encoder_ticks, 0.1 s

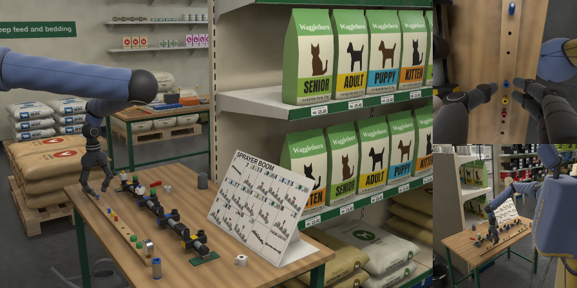R joints 67 71 -93 124 -73 -20 4, 500 -424 919, 0 0 -100, -73 69 0, 27, tips 0 -25 176, 15 25 178, -15 25 178. Torso joints 888. Base. Camera -946 -1317 1584, 93 23 -28, 24 -97 -1
2809,2859,987,3462,1217,1816,2089,27,0,-25,176,15,25,178,-15,25,178,888,0,0,2048

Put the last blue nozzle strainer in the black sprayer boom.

2799,2857,984,3454,1229,1808,2081,21,0,-22,176,15,21,178,-15,20,178,888,0,0,2048
